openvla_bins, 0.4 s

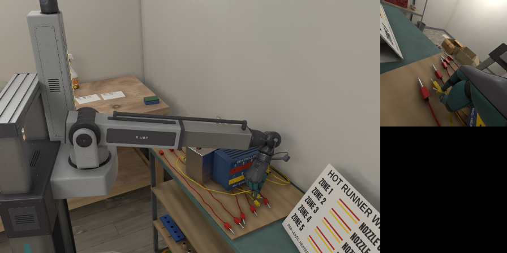R 279 276 1562, 7 91 42, -70 34 -63, 0, tips 12 45 119, 16 62 122, 7 33 70, -8 29 64, -17 31 56. Base. Camera 1884, 1 -88 -48

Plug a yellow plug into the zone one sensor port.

126 127 131 128 128 128 0 129 128 128 128 128 129 128 128 128 128 128 128 128 128 128 128 128 128
